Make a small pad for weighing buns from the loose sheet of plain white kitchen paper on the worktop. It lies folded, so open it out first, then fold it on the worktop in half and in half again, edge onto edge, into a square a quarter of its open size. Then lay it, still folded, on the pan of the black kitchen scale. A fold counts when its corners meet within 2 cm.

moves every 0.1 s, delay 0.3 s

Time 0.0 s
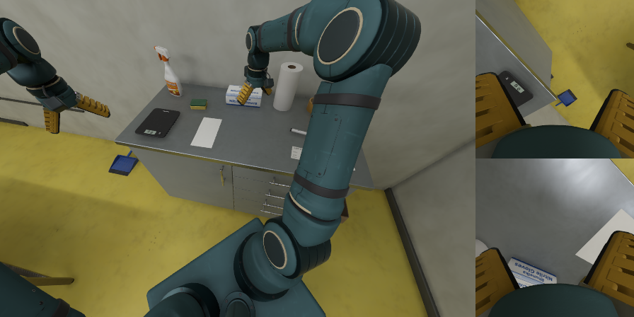C553 R518594393500600500416500446087e545524316 L390579339500600500417500445087e418529259

hold
R492505501500503500500
R480513503500508500500
R466522506500513500500
R455529507500517500497
R449532508500519500500
R448533508500520500500
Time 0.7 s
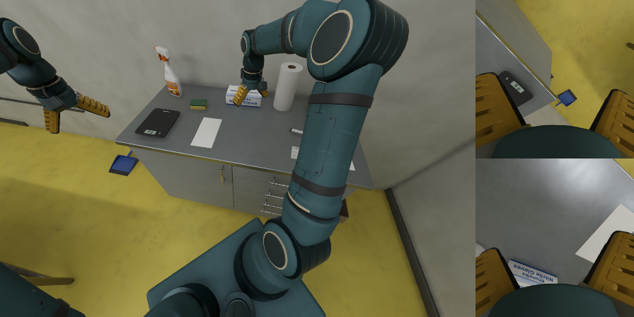C553 R512597394500600500412500453087e543525318 L390579339500600500417500445087e418529259

R448533507500520500500
R448533507500520500497
R448533508501520500500
R449533508501520500500
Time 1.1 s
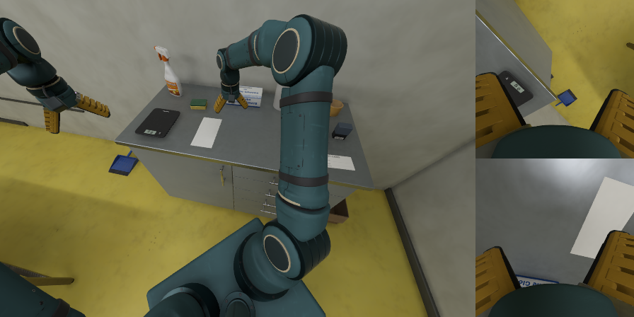C553 R491611397500600500402500479084e531531327 L390579339500600500417500445087e418529259

R454529507501517501500
R466521505501513501500
R480513503500508501500
R492505501500503500500
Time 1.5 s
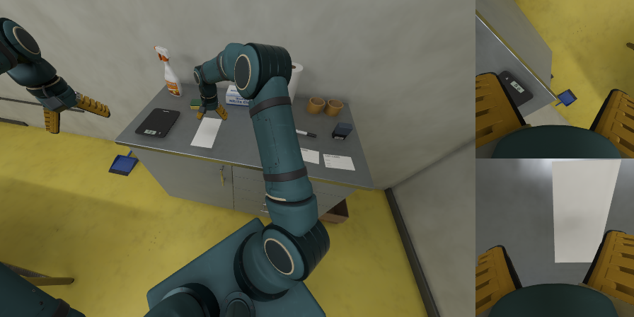C553 R470625400501600500400501508082e514542334 L390579339500600500416500445087e418529259

hold
hold
hold
R500500500
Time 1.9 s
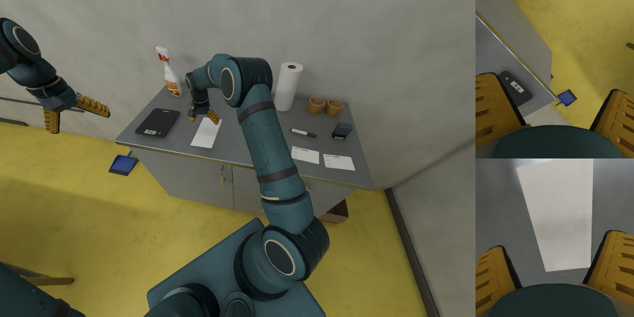C553 R462630401500600500401500517082e506548337 L390579339500600500417500445087e418529259

R501503501500500500475
R506514506
R511526512500501500460
R513532514500501500460
R512532513500500500460
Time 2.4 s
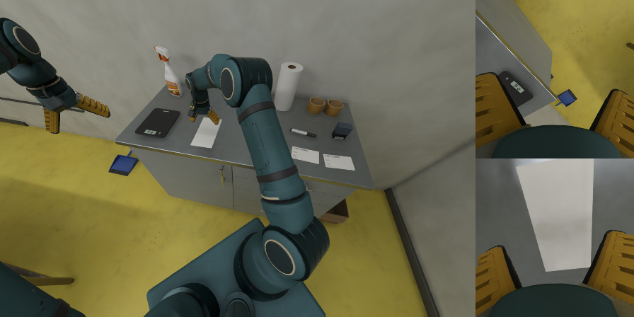C553 R462630402500600500401500517082e506548337 L390579339500600500416500445087e418529259

R508527508500500500481
R505522505
R502512502
R501504501
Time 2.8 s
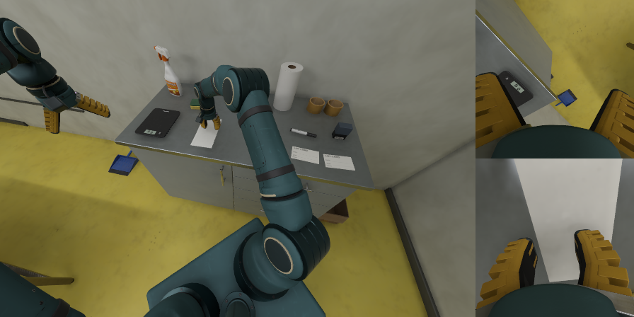C553 R468643407500600500402500518044e506556342 L390579339500600500416500445087e418529259

hold
hold
hold
hold
hold
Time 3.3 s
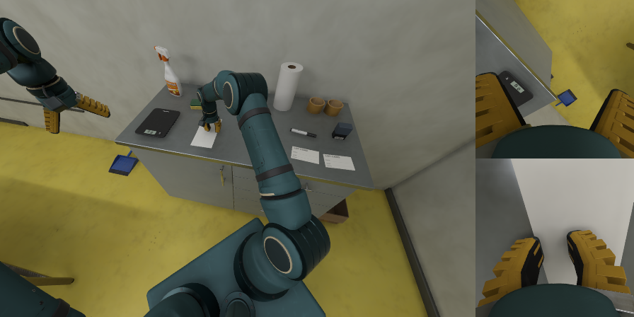C553 R468648408500600500402500518030e506559344 L390579339500600500416500445087e418529259

R500501500
R500504500
R500506500
R500506500
R500506500
R500500500500500500497
R500500500500500500506
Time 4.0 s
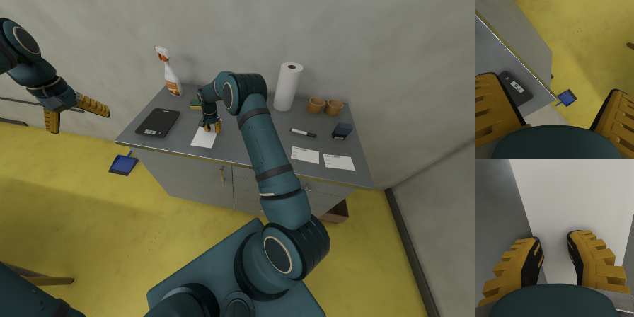C553 R468649408500600500402501518030e506560344 L390579339500600500416500445087e418529259

hold
hold
hold
hold
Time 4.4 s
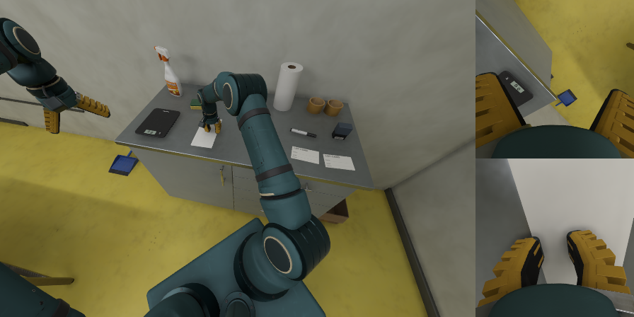C553 R468650408500600500402500518030e506560344 L390579339500600500417500445087e418529259

R501500500
R504500499
R508501499
R511501498
R512501498
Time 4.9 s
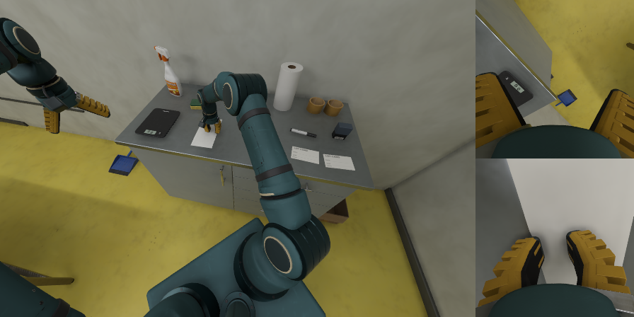C553 R468650408500600500402500518029e506560344 L390579339500600500416500445087e418529259

R513501498
R513501498
R514501497
R516501497
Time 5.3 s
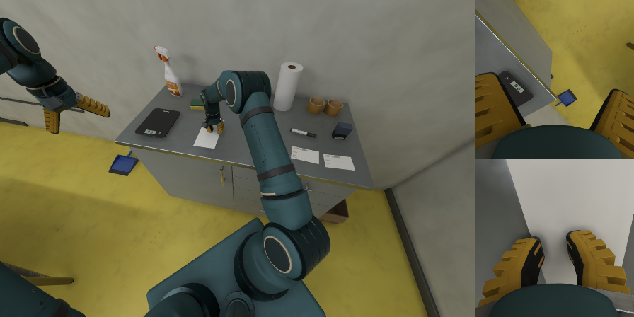C553 R472650407500600500402500518029e508558344 L390579339500600500416500445087e418529259

R517501497
R517501497
R517501496
R518501496
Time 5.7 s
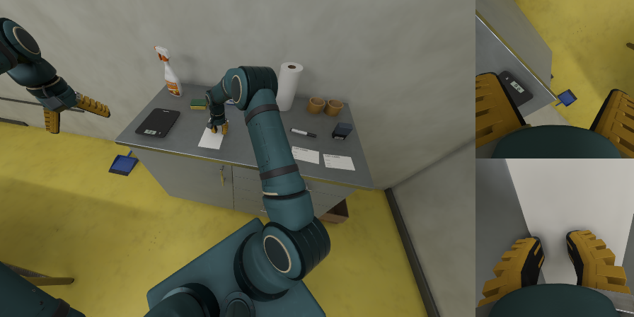C553 R478650406500600500402500518029e512555343 L390579339500600500416500445087e418529259

R519501497
R519501497
R519501496
R519501496
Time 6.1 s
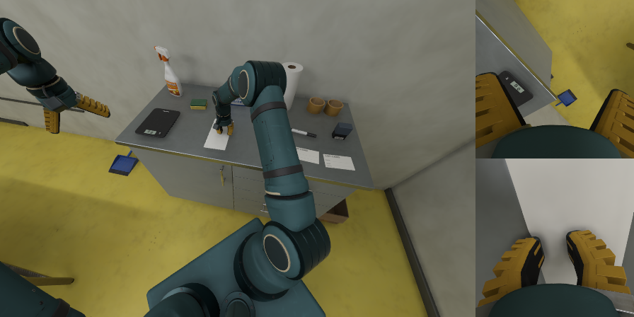C553 R486650405500600500402500518029e516552343 L390579339500600500416500445087e418529259

R520501497
R520501497
R519501497
R519501496
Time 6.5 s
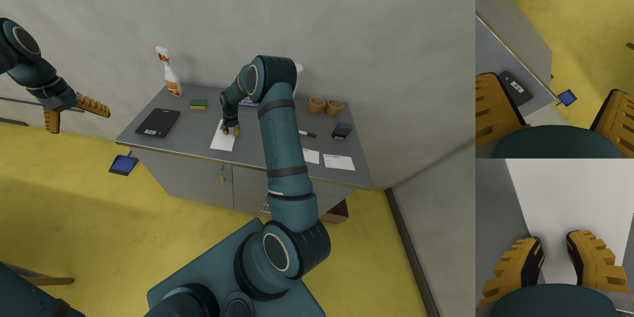C553 R494650403500600500402500518029e521549342 L390579339500600500416500445087e418529259

R520501496
R520501496
R519501497
R518501497
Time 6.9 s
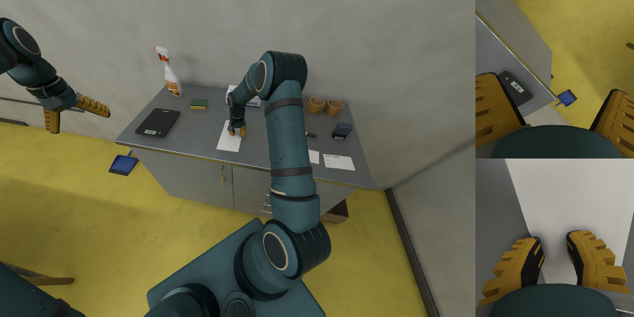C553 R502650402500600500402500518029e526547341 L390579339500600500416500445087e418529259

R518501497
R517501497
R516501497
R515501497
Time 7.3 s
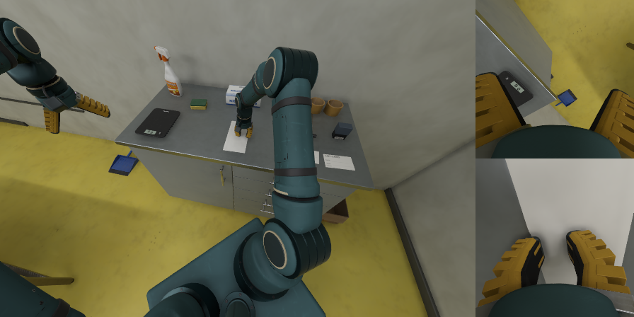C553 R510650400500600500402500518029e530545340 L390579339500600500416500445087e418529259

R515501498
R514501498
R513501498
R511501498
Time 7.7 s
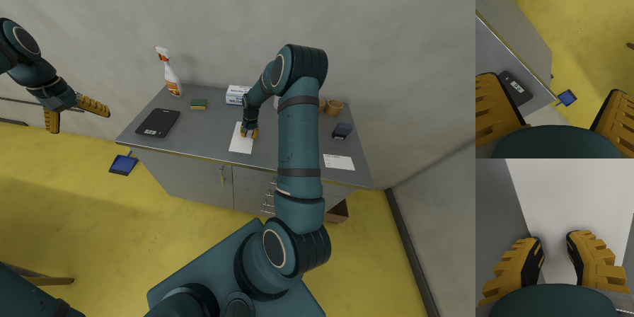C553 R517650399500600500402500518029e534544339 L390579339500600500416500445087e418529259

R510501498
R509501498
hold
hold
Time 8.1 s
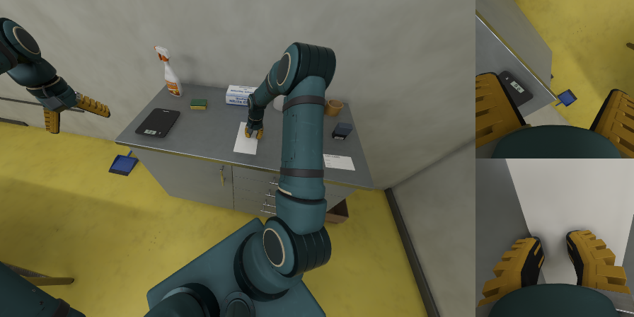C553 R522650398500600500402500518029e537543338 L390579339500600500416500445087e418529259

hold
R499501501500500500492
R498501501
R497502501500500500490
R496502501
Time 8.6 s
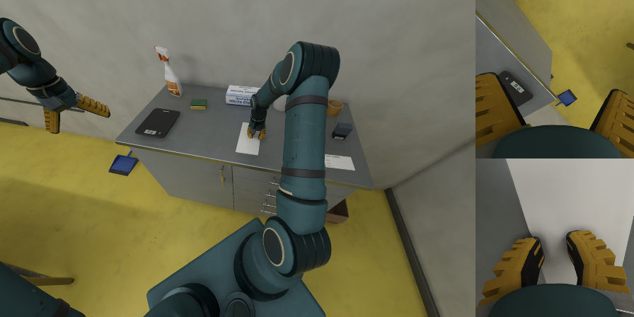C553 R525650397500600500402500518029e538542338 L390579339500600500416500445087e418529259

R496502501
R497502501500500500490
R497501501
R497501501500500500492
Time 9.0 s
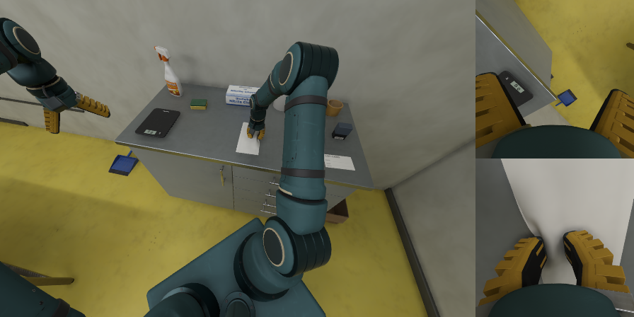C553 R524650397500600500402500518022e538543338 L390579339500600500417500445087e418529259

R497502501
R497501501
hold
R498501501500500500504
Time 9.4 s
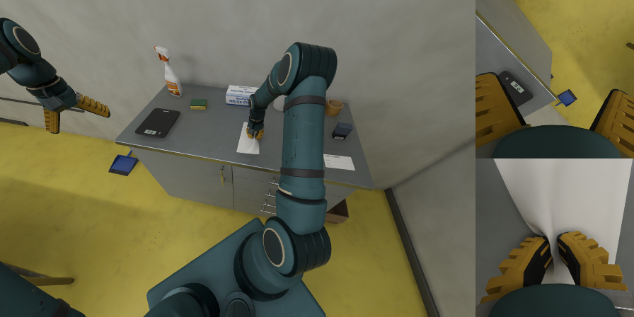C553 R523650398500600500402500518009e537543338 L390579339500600500416500445087e418529259

R499499500
R499496500
R500494500
R500494500
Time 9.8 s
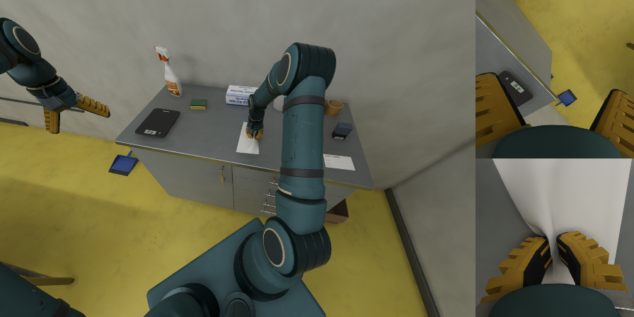C553 R522650398500600500402500518008e537543338 L390579339500600500416500445087e418529259

R500496500
hold
hold
R500500500500500500485
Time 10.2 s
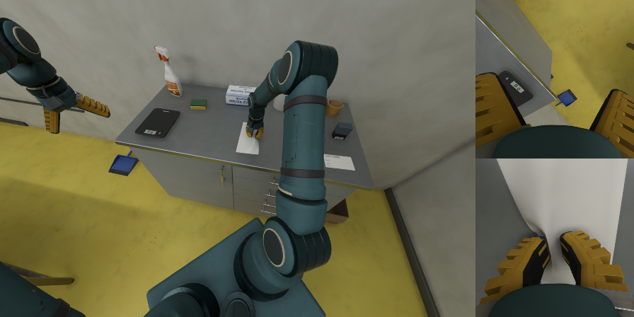C553 R522648398500600500402500518015e537542337 L390579339500600500416500445087e418529259

hold
hold
hold
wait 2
R499499500
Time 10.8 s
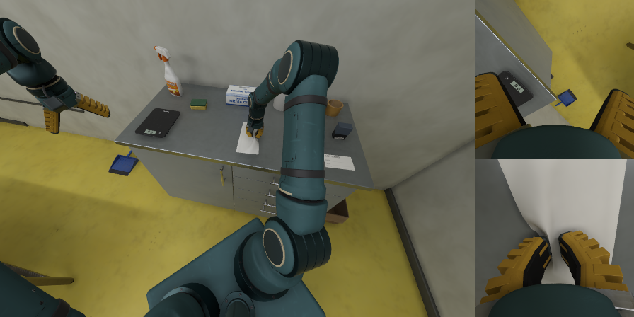C553 R522648398500600500402500518004e537542337 L390579339500600500416500445087e418529259

R497493501
R494486502500500499500
R492482502499500496500
R492484501499500494500
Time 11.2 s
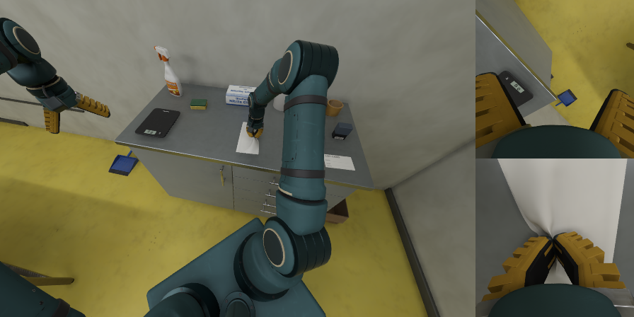C553 R522648398500600500402500518000e537542337 L390579339500600500416500445087e418529259

R494490501499500495500
hold
R501500500
hold
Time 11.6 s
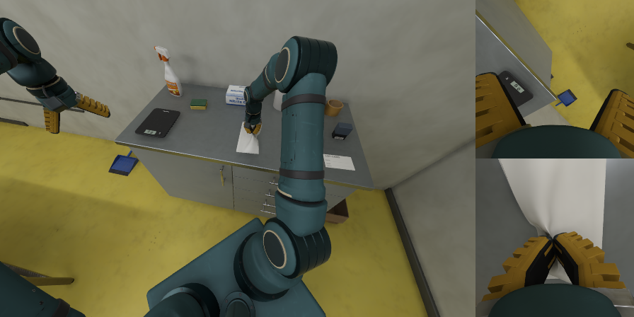C553 R519641398505600499402505518000e534539335 L390579339500600500416500445087e418529259

hold
hold
hold
hold
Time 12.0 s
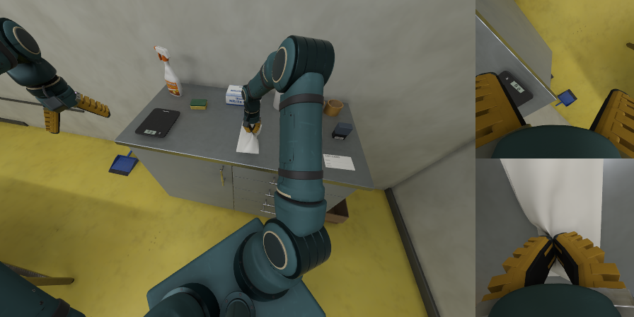C553 R519640398507600499402507518000e533539335 L390579339500600500416500445087e418529259

hold
hold
hold
hold
